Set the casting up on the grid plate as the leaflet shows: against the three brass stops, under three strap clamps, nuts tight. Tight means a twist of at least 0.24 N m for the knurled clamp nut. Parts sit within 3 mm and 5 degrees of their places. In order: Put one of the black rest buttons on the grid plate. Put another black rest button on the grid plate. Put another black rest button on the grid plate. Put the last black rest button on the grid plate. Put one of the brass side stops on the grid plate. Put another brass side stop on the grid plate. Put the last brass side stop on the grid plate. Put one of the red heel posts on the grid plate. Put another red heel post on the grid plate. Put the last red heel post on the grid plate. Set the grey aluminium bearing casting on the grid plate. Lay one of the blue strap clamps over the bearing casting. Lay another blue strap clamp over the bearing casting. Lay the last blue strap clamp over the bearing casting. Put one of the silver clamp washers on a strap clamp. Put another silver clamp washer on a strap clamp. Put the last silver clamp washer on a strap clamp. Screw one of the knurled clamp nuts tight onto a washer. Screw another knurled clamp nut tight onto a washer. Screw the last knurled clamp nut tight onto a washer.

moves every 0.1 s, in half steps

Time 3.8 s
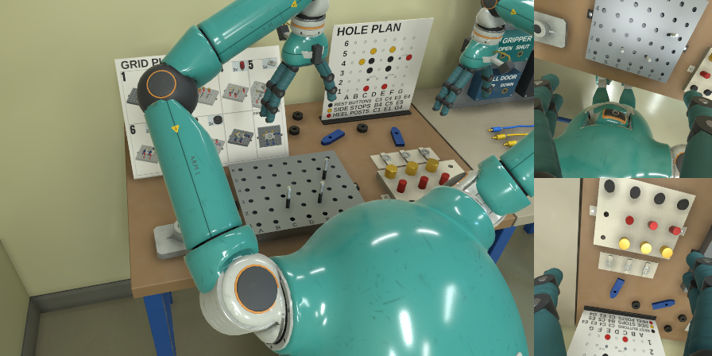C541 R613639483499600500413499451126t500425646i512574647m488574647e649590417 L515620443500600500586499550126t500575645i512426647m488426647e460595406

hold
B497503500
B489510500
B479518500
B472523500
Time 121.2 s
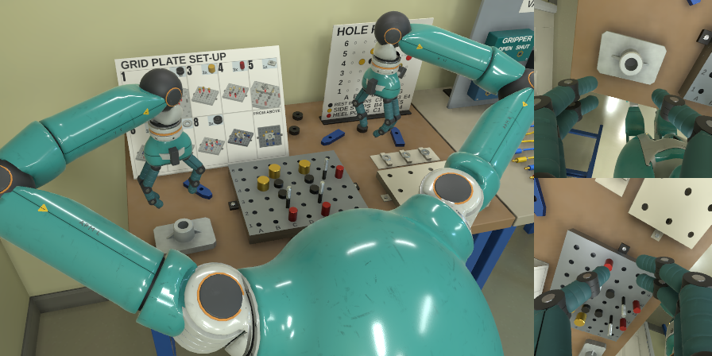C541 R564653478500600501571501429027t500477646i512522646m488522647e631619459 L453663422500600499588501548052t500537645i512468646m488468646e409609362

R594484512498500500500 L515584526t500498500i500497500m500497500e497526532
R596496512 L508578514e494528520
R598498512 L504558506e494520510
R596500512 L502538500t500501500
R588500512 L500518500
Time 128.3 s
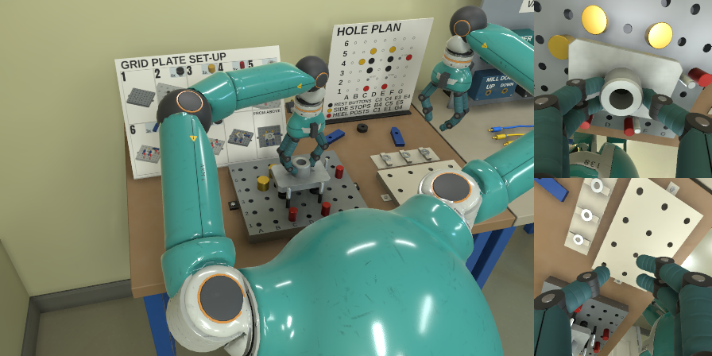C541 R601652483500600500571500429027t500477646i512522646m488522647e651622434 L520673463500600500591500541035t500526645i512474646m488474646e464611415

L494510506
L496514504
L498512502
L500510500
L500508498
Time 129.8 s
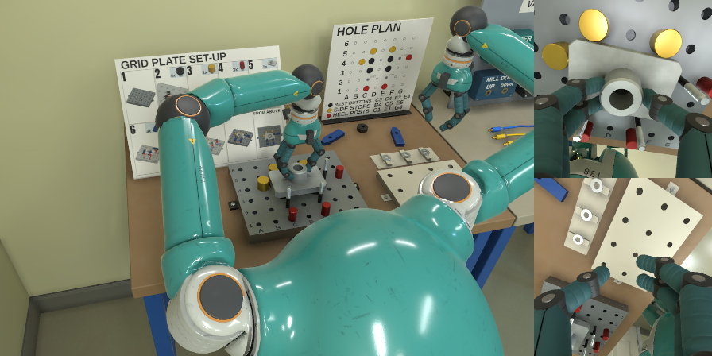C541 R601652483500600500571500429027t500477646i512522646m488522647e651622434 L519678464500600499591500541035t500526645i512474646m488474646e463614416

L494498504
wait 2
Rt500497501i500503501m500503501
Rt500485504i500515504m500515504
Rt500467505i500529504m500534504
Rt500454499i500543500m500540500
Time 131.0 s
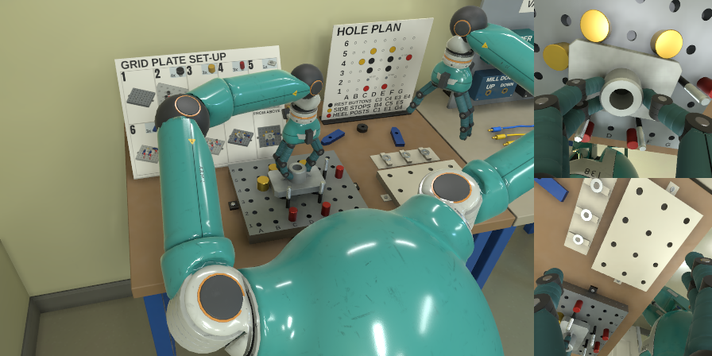C541 R601652483500600500571500429126t500425646i512573647m488573647e651622434 L519678464500600499591500541035t500526645i512474646m488474646e462614416

L496502504t500485496i500512497m500512497
L496502504502502500500t500501500i500501500m500501500
Lt500501500i500499500m500499500
Lt500502500i500497500m500497500
Lt500502500i500496500m500497500
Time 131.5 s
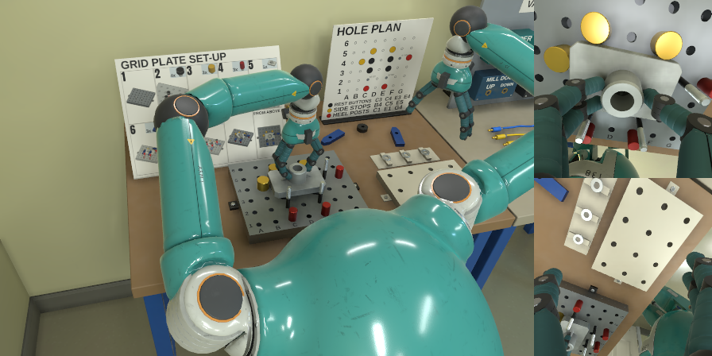C541 R601652483500600500571500429126t500425646i512574647m488573647e651622434 L518678464500600500591500540040t500529645i512473646m488472646e462614416

Lt500507500i500493500m500493500
L500490500t500508500m500493500
L500472500t500506500m500495500
L496448498500498500500t500502500
L492426494
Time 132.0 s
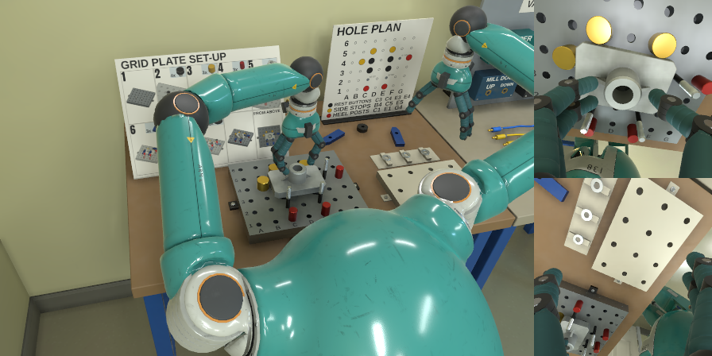C541 R601652483500600500571500429126t500425646i512574647m488573647e651622434 L518672465500600500591500541054t500536645i512466646m488465646e462612415

L480418482
L463422465
L445436451
L431456441e427468450
L425476434e421476446
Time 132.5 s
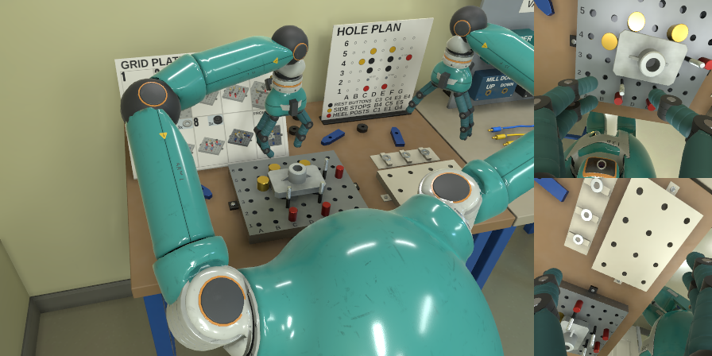C541 R601652483500600500571500429126t500425646i512574647m488573647e651622434 L506653454501600501591499541054t500536645i512466646m488465646e450602405

L423490432e419488444
L423496432e421494440
L423500432
L423500432
L423500432
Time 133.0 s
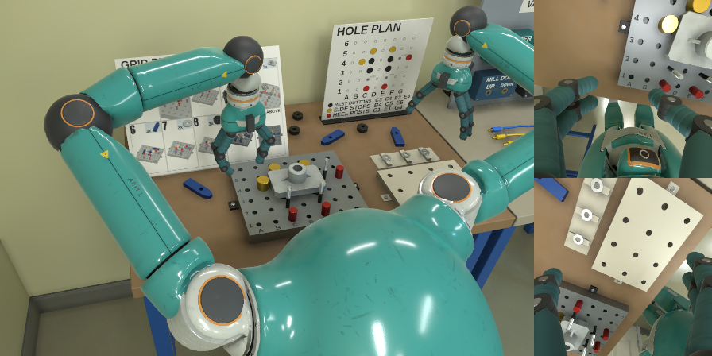C541 R601652483500600500571500429126t500425646i512574647m488573647e651622433 L485652435501600501591499541054t500536645i512466646m488465646e428600387

L423500432
L423500432e444510417
L423500432e450510411
L423500432
L423500432
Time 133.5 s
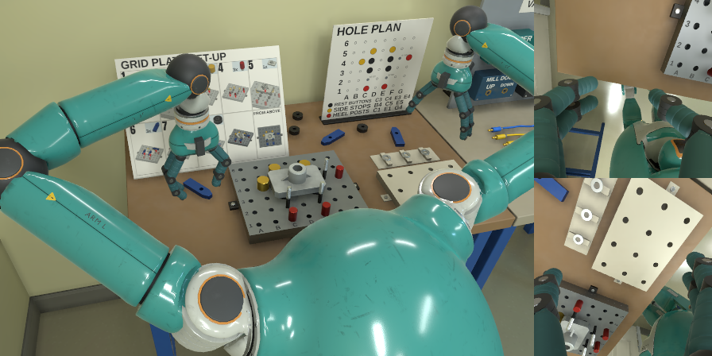C541 R601652483500600500571500429126t500425646i512574647m488573647e651622433 L464652416501600501591499541054t500536645i512466646m488465646e412604363

L423500432
L423500432500500502500
L423500430
L425500434
L431502441
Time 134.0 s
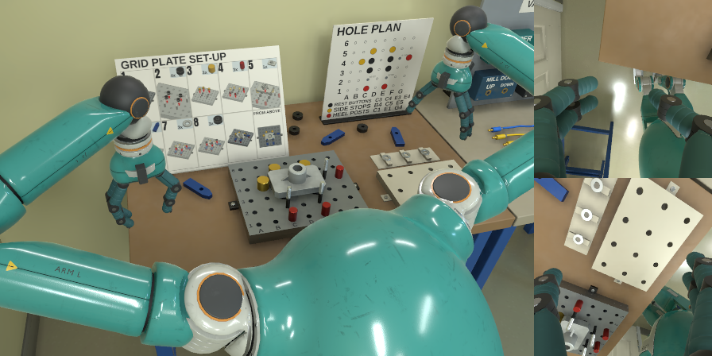C541 R601652483500600500571500429126t500425646i512574647m488573647e651622434 L443652397501600501591499541054t500536645i512466646m488465646e405613335

L445500453
L463500467
L478500482
hold
hold
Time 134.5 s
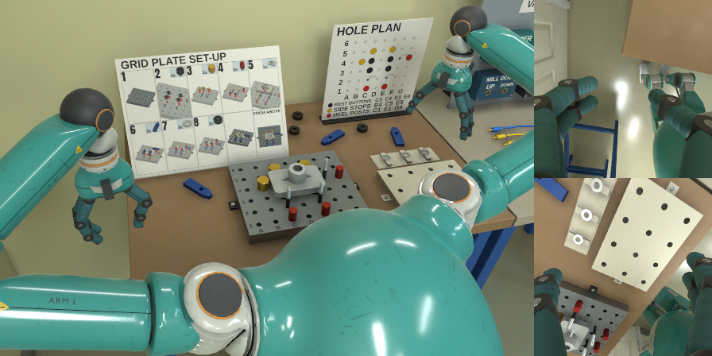C541 R601652483500600500571500429126t500425646i512574647m488573647e651622434 L434653389500600501591499541054t500536645i512466646m488465646e406617324

L500500500
hold
R488500498500502500500t500509500i500492500m500491500
R468500495500508500500t500512500i500488500m500488500
R444500493500516500500t500511500m500488500
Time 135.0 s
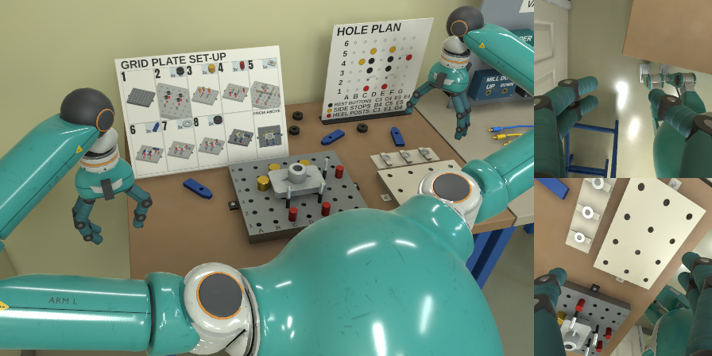C541 R598652482500600500569500427117t500432646i512567647m488566647e650621435 L434653389500600501591500541054t500536645i512466646m488465646e406617324

R418500490500524500500t500509499i500490499m500489499
R402500490500528500500t500507500i500490500m500489500
R396500488500530500500t500506500i500489500m500488500
R394500486500530500500t500506500i500488500m500488500
R392500486500532500500t500507499i500489498m500488495e431490569
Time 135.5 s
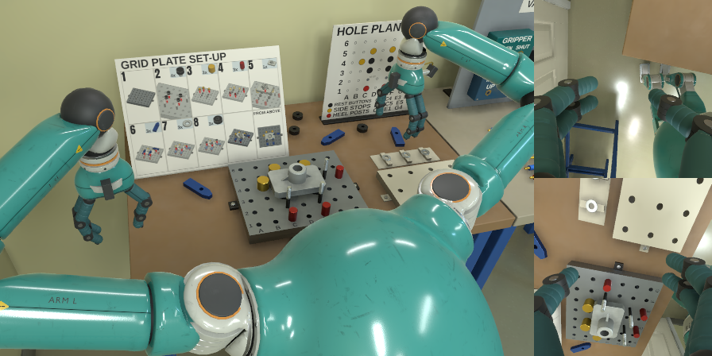C541 R572652479500600500548500412089t500443646i512551647m488549647e638620452 L434653389500600500591500541054t500536645i512466646m488465646e406617324

R392500488500532500500t500507500i500489494m500488491
R394498488502532500500t500508500i500488488m500487485
R394500488500532502500t500509498i500487486m500489488
R392500486500530502500t500509494i500489489m500491492
R392500486500530502500t500509490i500497494m500497497
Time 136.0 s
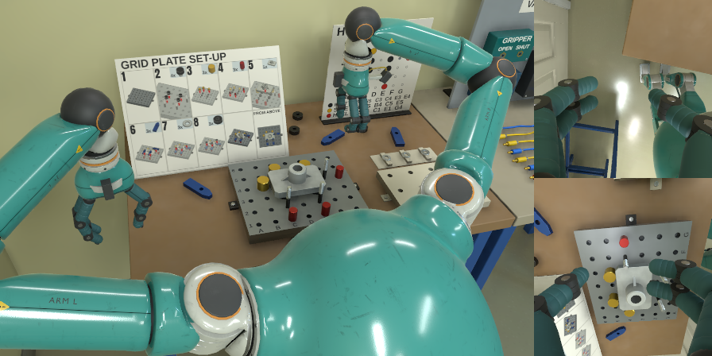C541 R543652475500600500520500402057t500456644i512531632m488530631e614617468 L434653389500600500591500541054t500536645i512466646m488465646e406617324

R394500488502532500500t500510487i500497498m500497499 L500500500
R394500488502532500500t500511489i500497500e400480522
R394500486500530502500t500510493i500497500
R394498486500530502500t500501503m500498500
R394500486502530502500t500495504m500499500
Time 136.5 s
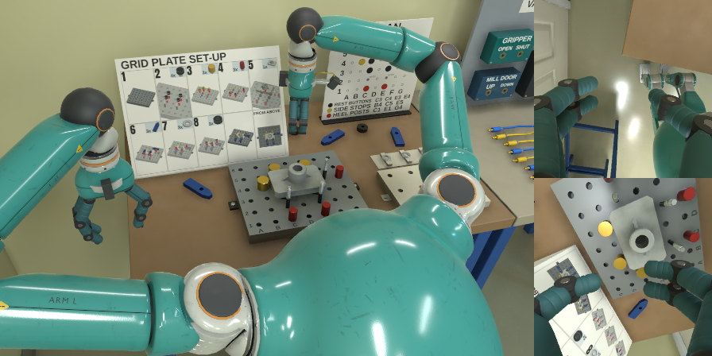C541 R513652470501600500490500400040t500470631i512527631m488527630e586613474 L434653389500600501591500541054t500536645i512466646m488465646e406617324

R392500486502530502500t500499499
R392500488500530502500t500503496
R394502488500530500500
R394502486502532500500
R396512486502530502500t500502500
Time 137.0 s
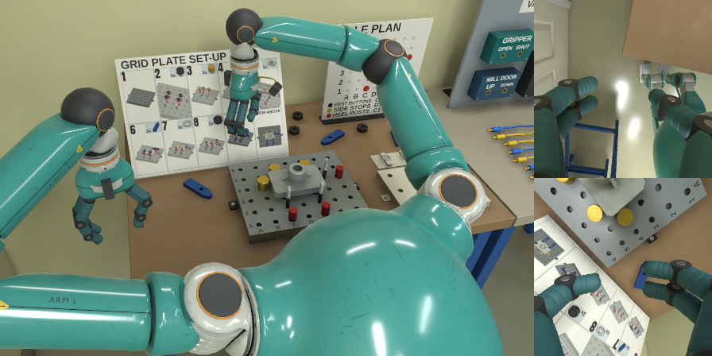C541 R484652466501600500462500408039t500470630i512527631m488526630e557611470 L434653389500600500591500541054t500536645i512466646m488465646e406617324

R402530486502528502500
R412552488502526502500
R426572492502520502500
R444588495500516502500
R460598497500512502500
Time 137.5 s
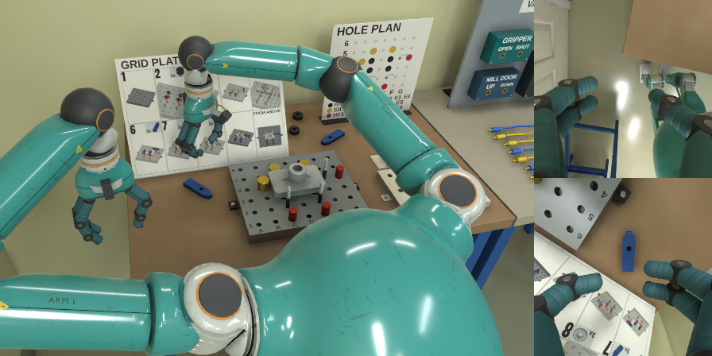C541 R462668463501600500442500418038t500472630i512527631m488526630e536619462 L434653389500600501591500541054t500536645i512466646m488465646e406617324

R474598497500506502500
R486592500502504500500
R494576500
R498558500
R498536498
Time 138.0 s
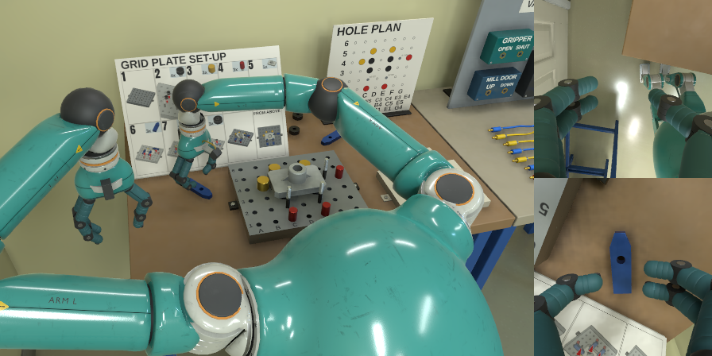C541 R458691463501600500439501421038t500472630i512527631m488526630e533630463 L434653389500600501591500541054t500536645i512466646m488465646e406617324

hold
R500502500
hold
hold
R504510504e506496502
R508520506500502500500
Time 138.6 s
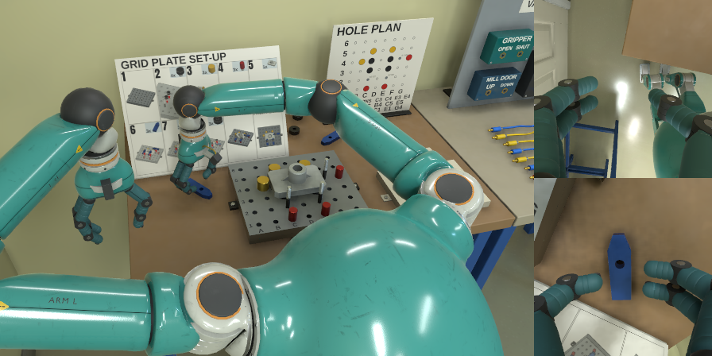C541 R458693463500600500439500421038t500472630i512527631m488526630e533631463 L434653389500600501591500541054t500536645i512466646m488465646e406617324

R506534504
R502544502
R500530500
hold
Rm500501501
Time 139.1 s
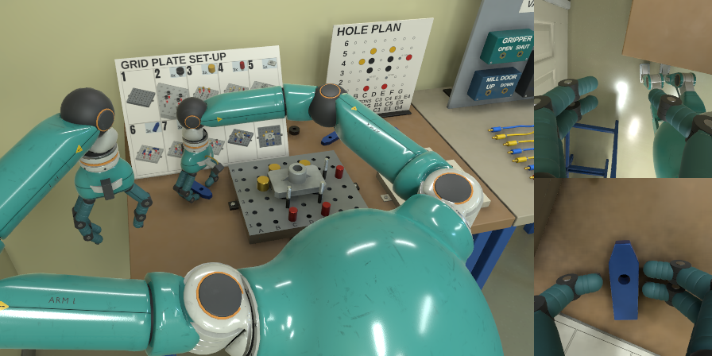C541 R458700463500600500438500421038t500472630i512527630m488526630e533634464 L434653389500600501591500541054t500536645i512466646m488465646e406617324

hold
Rt500504500i500496501m500496501
Rt500505499i500495500
Ri500495500m500495500
Rt500503500i500495500m500495500
Rt500502500i500495500m500495500
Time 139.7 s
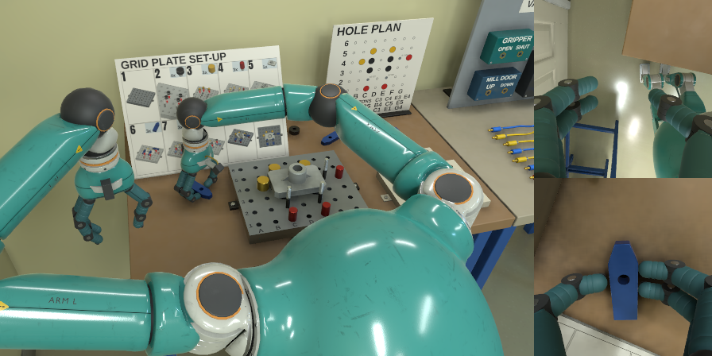C541 R458700463500600500438500421028t500476629i512522630m488522630e533634464 L434653389500600501591500541054t500536645i512466646m488465646e406617324

Rt500502500i500495500m500495500
Rt500503500i500495500m500495500
Rt500499500i500499500m500500501
Rt500503498i500498499m500497499
Rt500508496i500494497m500494497
Rt500511494i500492495m500491495
Ri500492496m500492496
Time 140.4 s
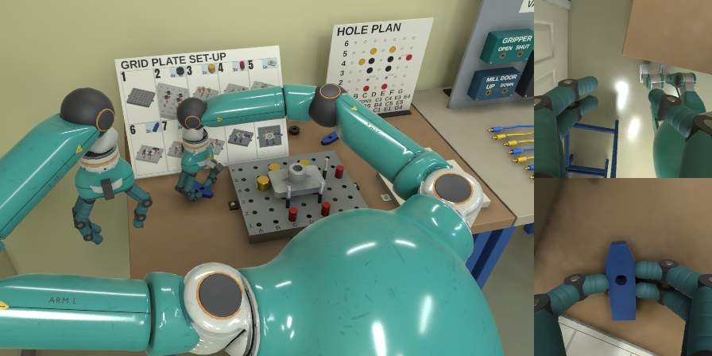C541 R458701463500600500438500421021t500479629i512517630m488517630e533634464 L434653389500600501591500541054t500536645i512466646m488465646e406617324

Rt500511495i500490496m500490496
hold
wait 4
R500498500
hold
R500496500
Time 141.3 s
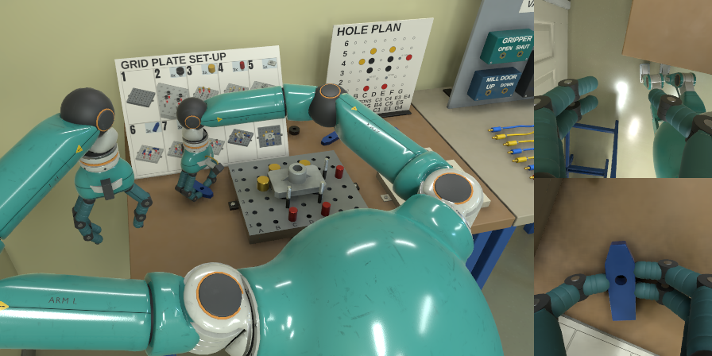C541 R458700463500600500438500421020t500479629i512517630m488517630e533634464 L434653389500600501591500541054t500536645i512466646m488465646e406617324

R500490500
R500482500
R500476500
R500474500
R500482500
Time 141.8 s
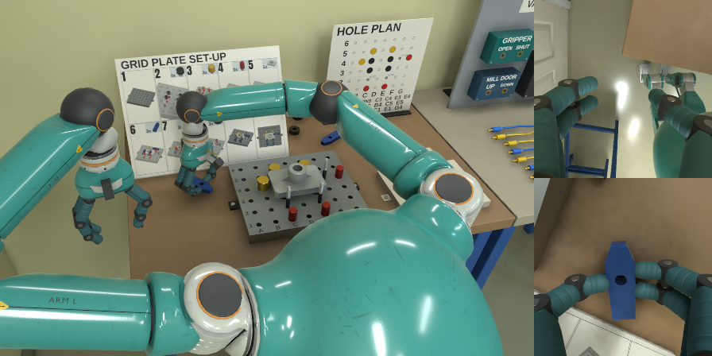C541 R458696463500600500438500421020t500479629i512517630m488517630e533632464 L434653389500600501591500541054t500536645i512466646m488465646e406617324

hold
hold
R502480500500498500500
R506456496500492500500
R520434492500474500500
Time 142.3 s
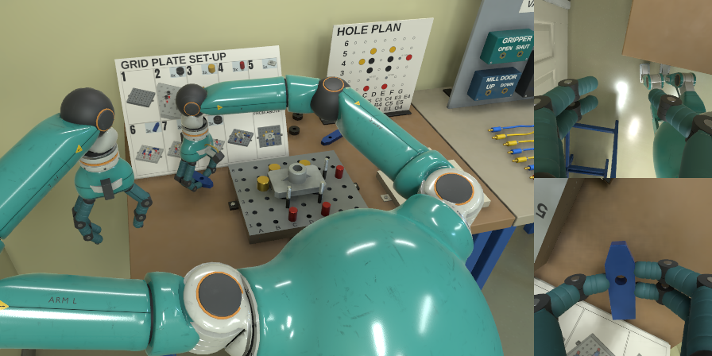C541 R459691463500600500441500420020t500479629i512517630m488517630e534629464 L434653389500600501591500541054t500536645i512466646m488465646e406617324

R536426487498454500500
R550436481498436500500
R558452477500422500500
R565470475500418500500
R565482475498418498500
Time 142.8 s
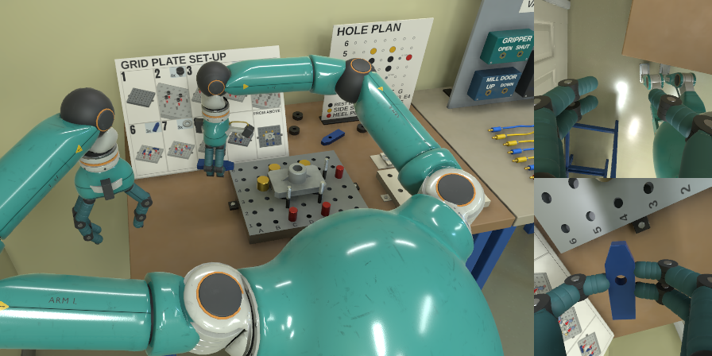C541 R471676459499600501491501400020t500479629i512517630m488517630e548621470 L434653389500600501591499541054t500536645i512466646m488465646e406617324

R564490477498416498500
R562494477498416498500
R563496475498416498500
R565498475498416498500
R564500477500418500500
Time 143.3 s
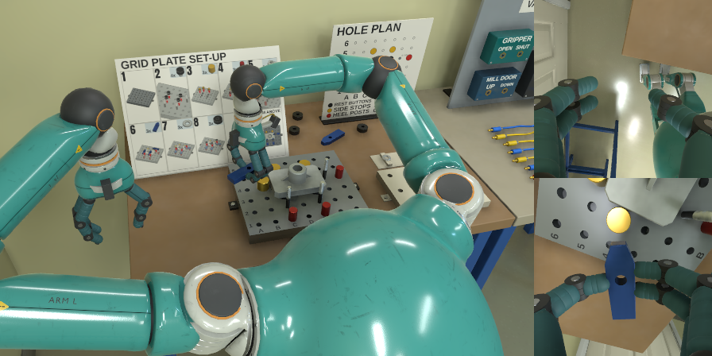C541 R491674452500600500571500429020t500479629i512517630m488517630e562622476 L434653389500600501591499541054t500536645i512466646m488465646e406617324

R562500477498418500500
R563500475498416498500e548504509
R563500475500418498500
R558498477500422500500
R552498481498432498500
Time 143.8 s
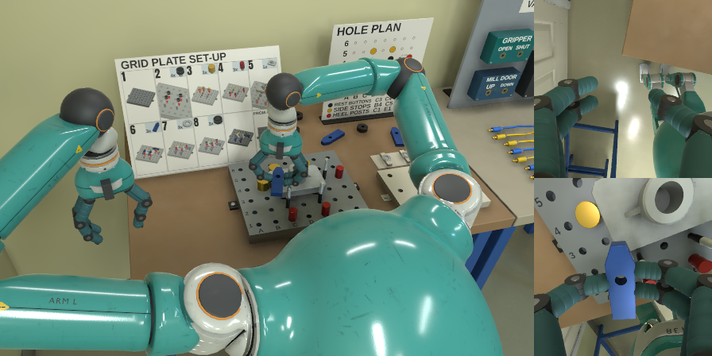C541 R508674445499600501600501499020t500479629i512517630m488517630e576625478 L434653389500600501591500541054t500536645i512466646m488465646e406617324

R536504487498452498500
R520506492498472500500
R508504496500488500500
R502500500500496498500
hold
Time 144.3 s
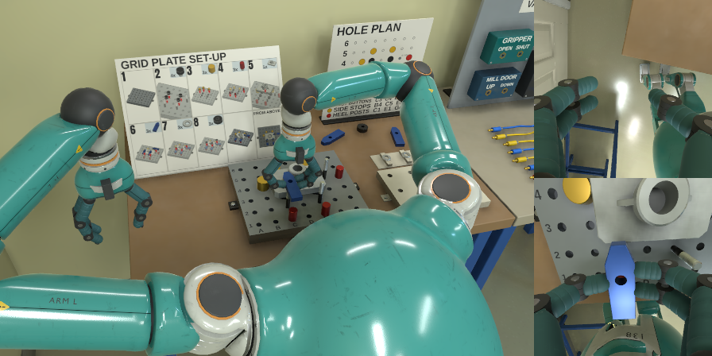C541 R514675444500600500597500525020t500479629i512517630m488517630e580626479 L434653389500600501591500541054t500536645i512466646m488465646e406617324

hold
R500504500
R498508500
R498510498
R500510500
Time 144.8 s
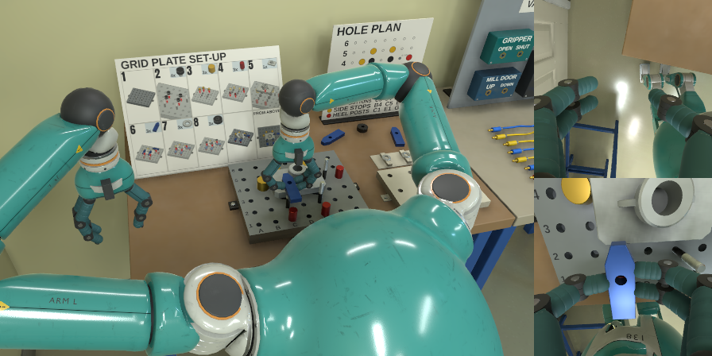C541 R513677444500600500597500525020t500479629i512517630m488517630e579627479 L434653389500600501591500541054t500536645i512466646m488465646e406617324

hold
hold
hold
R500512500
R500526500
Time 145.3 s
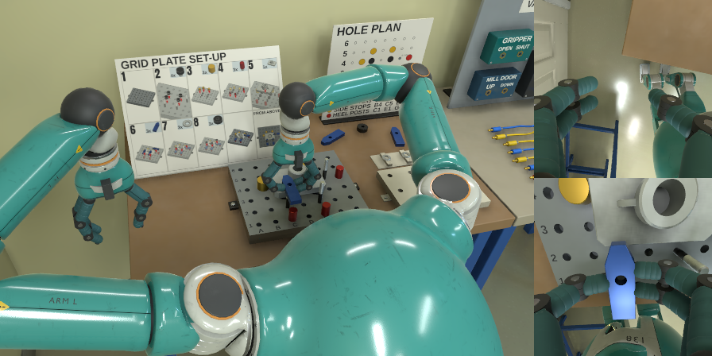C541 R513679444500600500597500525020t500479629i512517630m488517630e579628479 L434653389500600501591500541054t500536645i512466646m488465646e406617324

R500530500
R500524498
R500520498
R500514500
hold
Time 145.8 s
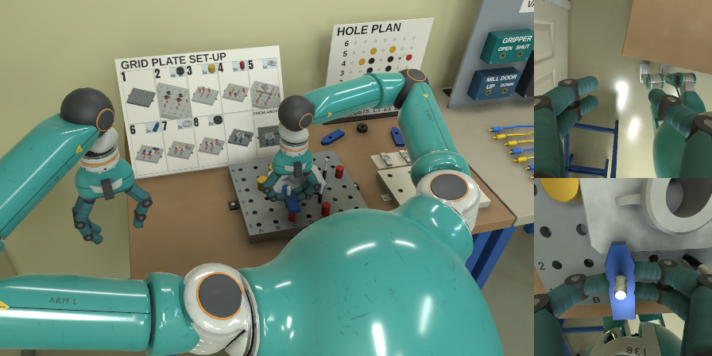C541 R513685444500600500597500525020t500479629i512517630m488517630e579632480 L434653389500600501591500541054t500536645i512466646m488465646e406617324

R500502500
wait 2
R500500500500502500500t500508497i500493497m500492496
Rt500503499i500497499m500497499
Rt500499500i500501500m500501500
Rt500498500i500502500m500502500
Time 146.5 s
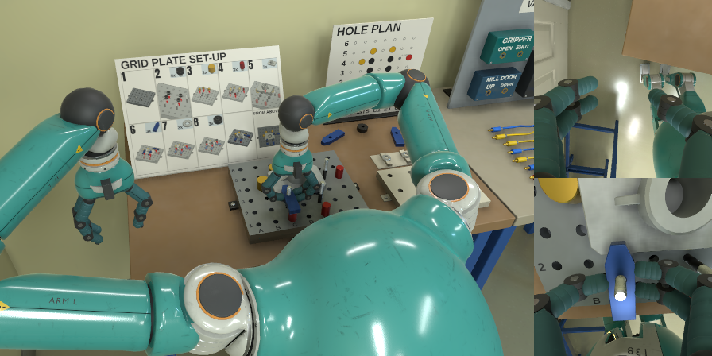C541 R513685444500600500597500524023t500478629i512518631m488518631e579632480 L434653389500600501591500541054t500536645i512466646m488465646e406617324

Rt500497500i500503500m500503500
R500498500t500496500i500504500m500504500
R500482500t500493500i500508500m500509500e500480496
R502462504t500496500m500507500e506476496
R511452528500508500500e526478497
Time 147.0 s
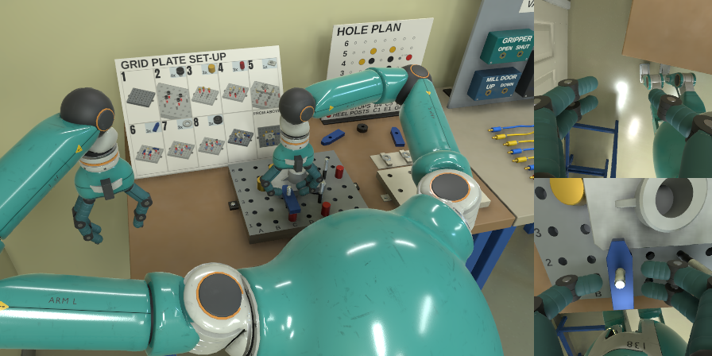C541 R514680444500600500597500523037t500472629i512525631m488526631e580629479 L434653389500600501591500541054t500536645i512466646m488465646e406617324

R525454555500520500500e546478493
R534466577500528500500
R540482589500532500500
R542492595500536500500
R542498595500536500500
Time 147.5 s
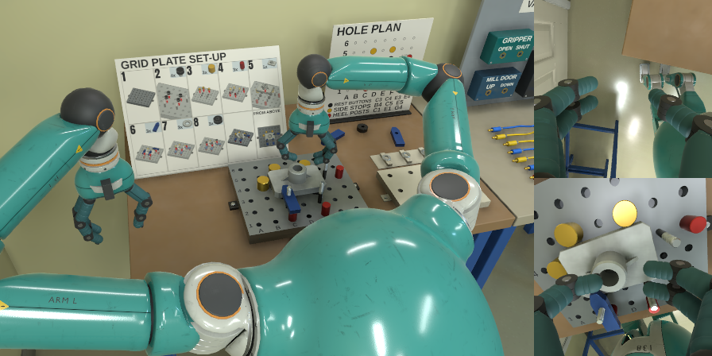C541 R523673467500600499600500494038t500472629i512527631m488527631e596627478 L434653389500600501591500541054t500536645i512466646m488465646e406617324

R542500595500534500500
R542500595502534500500
R542500595502536498500
R542500595502536498500
R540500595502534500500e514496494
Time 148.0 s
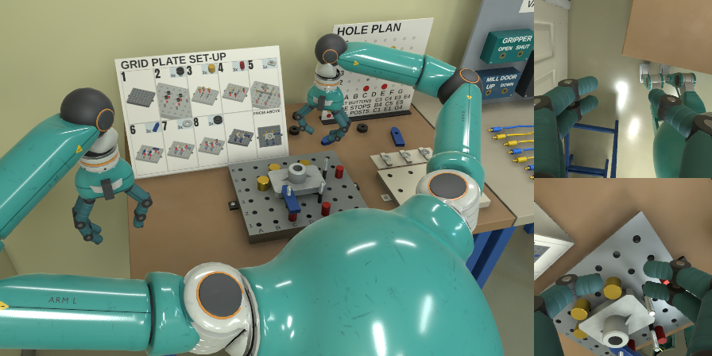C541 R535673494500600499592500462038t500472629i512527631m488527631e606628475 L434653389500600501591500541054t500536645i512466646m488465646e406617324

R542502597502534500500
R542506595502534500500
R540514593500534500500
R538528589502534500500
R534544581502530500500
